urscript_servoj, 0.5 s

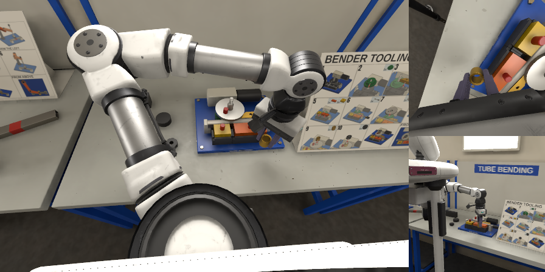R joints -33 107 78 135 70 86 -56, 499 -203 91, 1 -1 -100, 74 68 0, 29. Torso joints 534. Base. Head -4 56. Camera 241 -5 513, 56 -4 -83, -7 -100 0
servoj([-0.5744, 1.8703, 1.3641, 2.3571, 1.2301, 1.4961, -0.9754])
rq_move(188)
set_torso([0.534])
set_base([0.000, 0.000, 0.0000])
set_head([-0.0692, 0.9785])

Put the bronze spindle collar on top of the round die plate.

servoj([-0.7519, 1.9130, 1.3061, 2.0957, 1.1474, 1.6140, -0.9799])
rq_move(219)
